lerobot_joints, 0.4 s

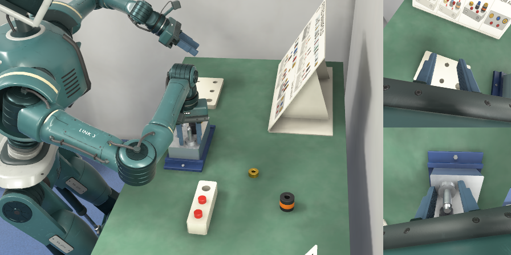R joints 72 30 -72 105 -103 101 161, 433 -96 933, 0 1 -100, -100 0 0, 39. L joints 75 79 -73 136 -132 63 59, 468 274 1030, 76 -8 -65, -11 -99 0, 38. Torso joints 388. Base. Camera 460 -1263 1799, -1 82 -58, 100 -4 -8
{"right_j1.pos": 72.4, "right_j2.pos": 30.2, "right_j3.pos": -72.5, "right_j4.pos": 104.6, "right_j5.pos": -102.8, "right_j6.pos": 101.4, "right_j7.pos": 160.8, "right_grip.pos": 36, "left_j1.pos": 74.7, "left_j2.pos": 78.8, "left_j3.pos": -73.1, "left_j4.pos": 135.7, "left_j5.pos": -131.7, "left_j6.pos": 63.4, "left_j7.pos": 59.1, "left_grip.pos": 35, "t1.pos": 387.5, "forward.pos": 0.0, "left.pos": 0.0, "turn_left.pos": 0.0}

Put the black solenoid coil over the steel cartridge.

{"right_j1.pos": 74.9, "right_j2.pos": 30.6, "right_j3.pos": -74.9, "right_j4.pos": 104.3, "right_j5.pos": -100.6, "right_j6.pos": 99.9, "right_j7.pos": 115.7, "right_grip.pos": 36, "left_j1.pos": 74.7, "left_j2.pos": 78.8, "left_j3.pos": -73.1, "left_j4.pos": 135.7, "left_j5.pos": -131.7, "left_j6.pos": 63.4, "left_j7.pos": 59.1, "left_grip.pos": 35, "t1.pos": 387.5, "forward.pos": 0.0, "left.pos": 0.0, "turn_left.pos": 0.0}
